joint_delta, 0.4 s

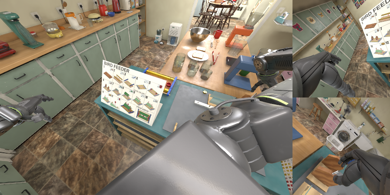R joints 37 120 -86 76 90 -68 115, 48 -772 183, 0 0 -100, -88 -48 0, 33, tips 13 17 104, 20 63 105, 5 62 105, -8 34 56, -18 33 50. L joints 91 62 -94 125 44 -56 63, 532 171 236, 25 -7 -97, -93 25 -26, 81, tips 13 10 103, 18 -89 104, 3 -90 105, -11 -90 102, -24 -88 86. Torso joints 797. Base. Head -35 52. Camera 113 -44 600, 50 -35 -79, -57 -82 0

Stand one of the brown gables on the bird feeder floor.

R503480474498496524519499t500500500i500499501m500500499r500500501l500500499 B500500500
